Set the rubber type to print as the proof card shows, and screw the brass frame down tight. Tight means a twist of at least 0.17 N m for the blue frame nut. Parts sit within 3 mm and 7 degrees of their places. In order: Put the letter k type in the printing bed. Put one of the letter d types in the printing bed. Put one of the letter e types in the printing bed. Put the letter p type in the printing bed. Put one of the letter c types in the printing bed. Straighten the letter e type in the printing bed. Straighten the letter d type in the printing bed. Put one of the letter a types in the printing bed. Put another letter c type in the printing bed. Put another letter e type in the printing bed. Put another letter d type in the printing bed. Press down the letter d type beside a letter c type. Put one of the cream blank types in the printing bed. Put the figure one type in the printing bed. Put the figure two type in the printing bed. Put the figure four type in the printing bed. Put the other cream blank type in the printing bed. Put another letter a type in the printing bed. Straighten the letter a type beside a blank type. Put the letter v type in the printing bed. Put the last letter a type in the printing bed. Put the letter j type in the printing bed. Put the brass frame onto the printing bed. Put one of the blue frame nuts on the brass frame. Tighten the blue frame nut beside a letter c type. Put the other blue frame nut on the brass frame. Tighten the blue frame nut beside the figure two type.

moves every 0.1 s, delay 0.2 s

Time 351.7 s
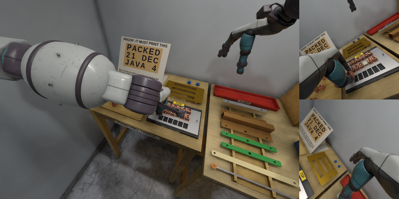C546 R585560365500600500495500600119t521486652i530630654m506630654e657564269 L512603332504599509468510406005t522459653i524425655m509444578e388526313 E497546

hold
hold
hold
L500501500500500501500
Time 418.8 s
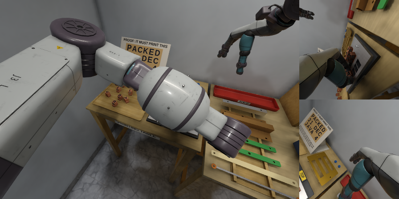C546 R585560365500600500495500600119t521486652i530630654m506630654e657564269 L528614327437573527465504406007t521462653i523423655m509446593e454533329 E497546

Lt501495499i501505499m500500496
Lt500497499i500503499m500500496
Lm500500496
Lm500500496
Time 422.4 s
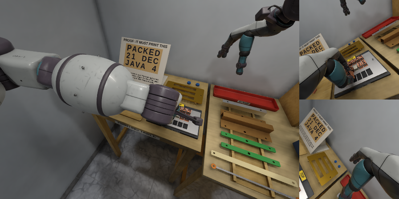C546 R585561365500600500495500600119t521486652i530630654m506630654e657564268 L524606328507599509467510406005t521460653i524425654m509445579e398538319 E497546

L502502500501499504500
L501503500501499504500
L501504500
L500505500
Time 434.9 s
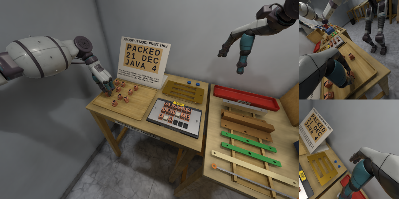C546 R585560365500600500495500600119t521486652i530630654m506630654e657564269 L437614377500600500415499552007t521461653i524422655m509445593e367546298 E497546

Lt501493498i501507498m500500497
Lt501488496i501512496m500501496
Lt501487496i502513496m500501496
Lt501487496i502513496m500500496
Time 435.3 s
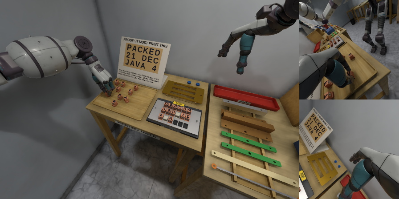C546 R585560365500600500495500600119t521486652i530630654m506630654e657564269 L437614377500600500415499552005t522460653i524423655m509445591e367546298 E497546

Lm500500496
Lm500500496
Lm500500496
hold
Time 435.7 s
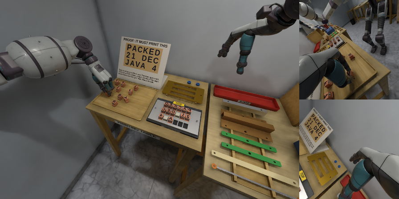C546 R585560365500600500495500600119t521486652i530630654m506630654e657564269 L437614377500600500415499552004t521459653i524424654m509446586e367546298 E497546

L500499500m500500496
L500497500
L500493500e500494500
L500489500499500499500m500499498
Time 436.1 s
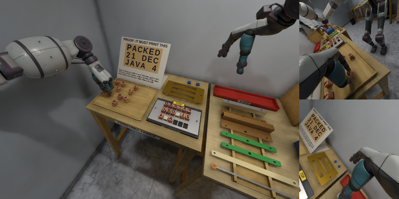C546 R585560365500600500495500600119t521486652i530630654m506630654e657564269 L437614377500600500415499552004t521459653i524424654m509446581e367546298 E497546

L500486500
L500485500500500500500
L502483500500499500500
L504484499500498500500
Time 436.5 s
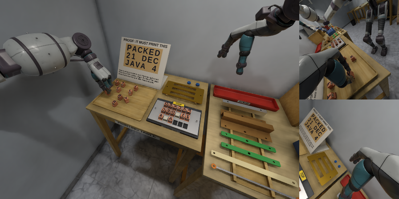C546 R585561365500600500495500600119t521486652i530630654m506630654e657564269 L437610377500600500415500552004t521459653i524424654m509445579e367544298 E497546

L507486496500496500500e496491497
L512487493500493500500
L518491490500490500500
L524495487500487500500
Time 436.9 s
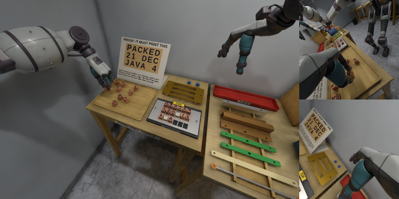C546 R585560365500600500495500600119t521486652i530630654m506630654e657564268 L440603376500600500412500548004t521459653i524424654m509445579e366541297 E497546

L529498484500484500500e489496489
L531499482500483499500
L533500481500482499500
L533501481500481499500e491494490
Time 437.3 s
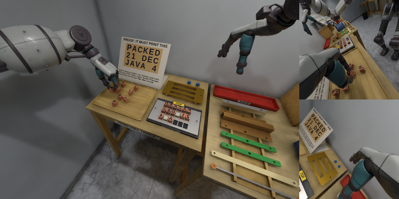C546 R585560365500600500495500600119t521486652i530630654m506630654e657564269 L450601370499600500404499529004t521459653i524424654m509445579e362539293 E497546

L533501481500481499500
L533500481501482499500
L533501481501482499500
L533500481500481499500e498488498
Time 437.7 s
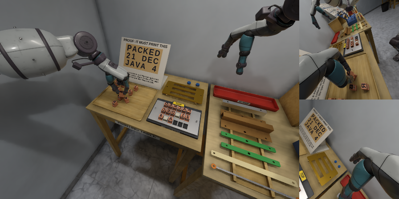C546 R585561365500600500495500600119t521486652i530630654m506630654e657564269 L464602362499600499400499502004t521459653i524424654m509445579e359537290 E497546

L533500480500481499500
L534499480501481499500
L534499481501481499500e507482506
L534500482501482499500
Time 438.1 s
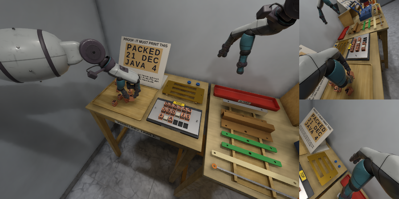C546 R585560365500600500495500600119t521486652i530630654m506630654e657564269 L478601354499600499403499475004t521459653i524424654m509445579e359531290 E497546

L534500482500482499500
L534500482500481499500
L533499482501481500500t503488497
L534500482502482500500e524498521
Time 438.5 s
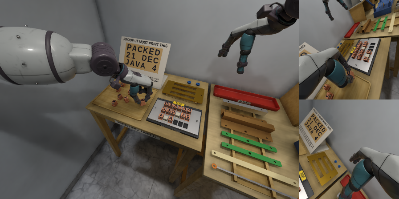C546 R585560365500600500495500600119t521486652i530630654m506630654e656564269 L492601346500600499414499450004t521459653i524424654m509445579e363525294 E497546

L534500482503482499500
L534500482503481499500
L533501482502481498500e535508526
L534500482502481498500
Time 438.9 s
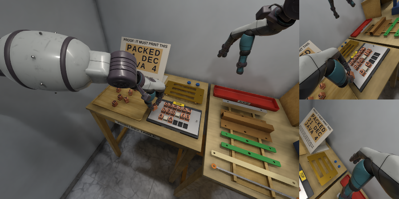C546 R585560365500600500495500600119t521486652i530630654m506630654e657564269 L507601339501600501430502428004t522459653i524424654m509445579e373525303 E497546

L532500482503482499500
L530500483503484499500
L526501485502486499500e542506521
L521502487502488499500
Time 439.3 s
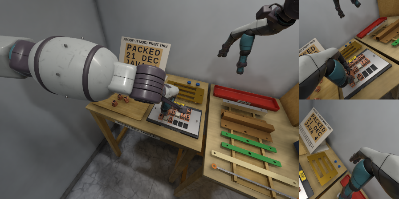C546 R585560365500600500495500600119t521486652i530630654m506630654e656564269 L520601331503600505452506412004t522459653i524424654m509445579e389528314 E497546

L515503491502491499500
L509506494502495499500
L505506497502497500500e512503505
L502506499
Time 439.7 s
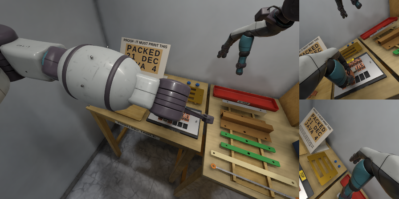C546 R585561365500600500495500600119t521486652i530630654m506630654e657564269 L528602327504600508467509406004t522459653i524424654m509445579e404532321 E497546

L501503500
hold
hold
L500501500
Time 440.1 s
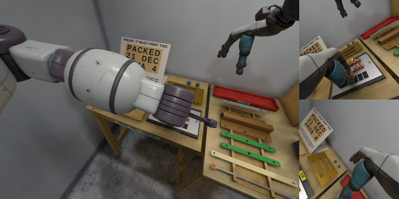C546 R585561365500600500495500600119t521486652i530630654m506630654e657564269 L529604326504599509468510406004t522459653i524424654m509445579e407533322 E497546

L500502499499501501500
L501502498498501501500
L501501499498501502500
L501503499
L501504500499501501500
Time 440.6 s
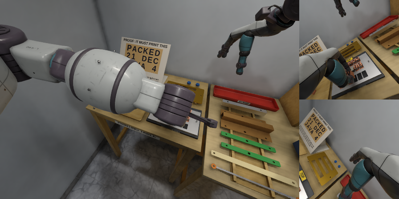C546 R585561365500600500495500600119t521486652i530630654m506630654e657564268 L530605326503600508468508406004t522459653i524424654m509445579e408533322 E497546

L500506500
L500506500
L500506500t501488496
L500505500e501501501
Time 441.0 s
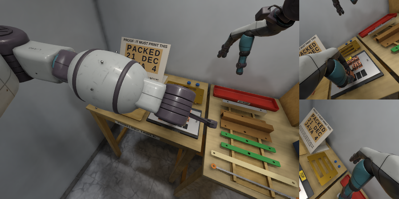C546 R585561365500600500495500600119t521486652i530630654m506630654e657564268 L530607326501600506466506406004t522459653i524424654m509445579e408534323 E497546

L500505500
L500505499
L500505499
L500505499
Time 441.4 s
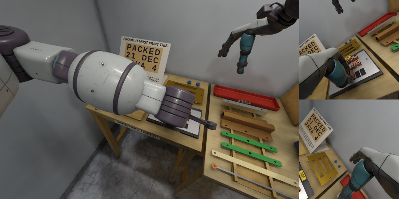C546 R585559365500600500495500600119t521486652i530630654m506630654e656564269 L530608325501600507466507406004t522459653i524424654m509445579e409534323 E497546

L500503501
L500502501
L500502500
hold
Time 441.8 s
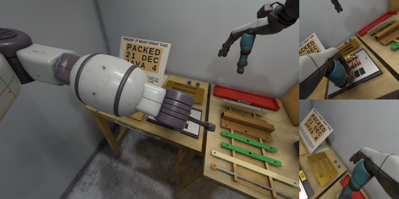C546 R585559365500600500495500600119t521486652i530630654m506630654e657564269 L530609325501600506466507406004t522459653i524424654m509445579e409535323 E497546

L499501499
L499501498
hold
L500502499499500500500
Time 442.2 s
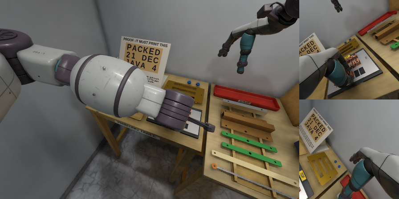C546 R585559365500600500495500600119t521486652i530630654m506630654e656564269 L530610325501600507466507406004t522458652i524424654m509445579e409536323 E497546

L500503500
L500503500498500501500
L500499499500500500500
hold
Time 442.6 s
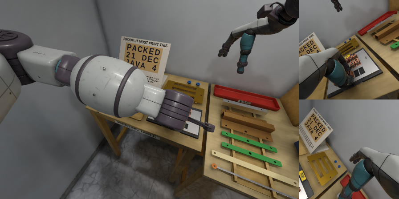C546 R585559365500600500495500600119t521486652i530630654m506630654e657564269 L530610325501600506466506406004t522458652i524424654m509445579e409536323 E497546

hold
hold
hold
hold
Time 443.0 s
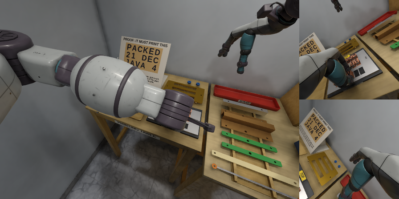C546 R585559365500600500495500600119t521486652i530630654m506630654e657564269 L530610325502600506467506406004t522458652i524424654m509445579e409536323 E497546

L499500499499500500500
L499501500
L499501500499500501500
L500501500499500501500
L500502501
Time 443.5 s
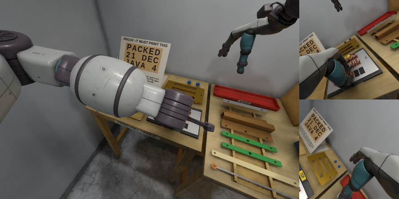C546 R585559365500600500495500600119t521486652i530630654m506630654e656564269 L530610325502600506467506406004t522458652i524424654m509445579e408536322 E497546

L499502501499500500500
hold
L499500500499500500500
hold
